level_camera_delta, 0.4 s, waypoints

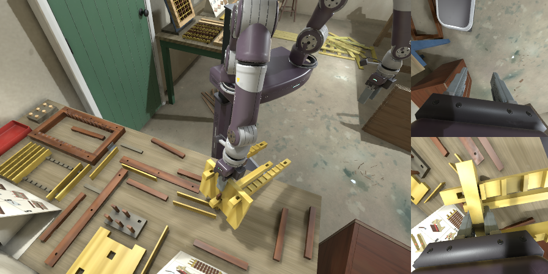R 74 639 353, -14 98 -13, 76 20 63, 22. L 717 572 743, 0 100 0, 87 0 50, 54. Base. Camera 845, 1 75 66, 100 -2 0

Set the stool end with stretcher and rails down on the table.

R501500500501500499478 L500500499500500500500 B503497504
